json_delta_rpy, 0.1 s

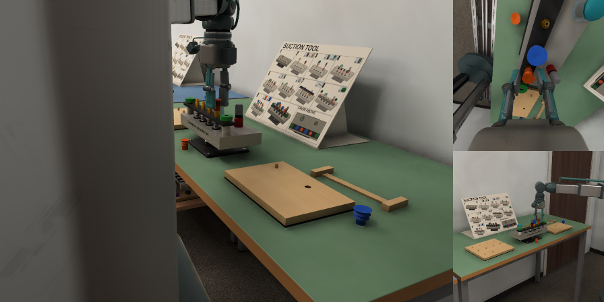R 634 -434 940, 0 0 -100, 43 -91 0, 31. Base. Camera -201 -140 1109, 89 -34 -32, -35 -94 2

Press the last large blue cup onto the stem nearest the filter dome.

{"arm": {"position": {"x": 0.0, "y": 0.0, "z": 2.2}}}
